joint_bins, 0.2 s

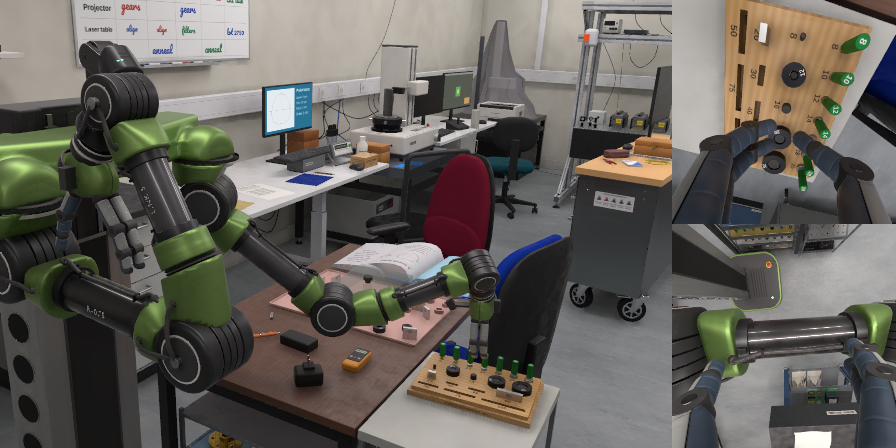R joints 2 78 132 1 110 -1, 252 -229 1261, 0 0 -100, 100 0 0, 126, tips 0 -75 146, 12 74 147, -12 74 147. L joints 27 44 71 -35 -97 -116, 635 560 848, 7 -3 -100, -16 99 -4, 17, tips 0 18 145, 12 -17 147, -12 -17 147. Torso joints 469. Base. Camera 978 -837 1586, -45 84 -29, 88 48 3

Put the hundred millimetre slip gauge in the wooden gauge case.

128 128 128 128 128 128 255 128 128 128 128 128 128 128 128 128 142 119 146 129 119 118 36 128 128 128 128 128 128 128 128 128 128 128 128 128
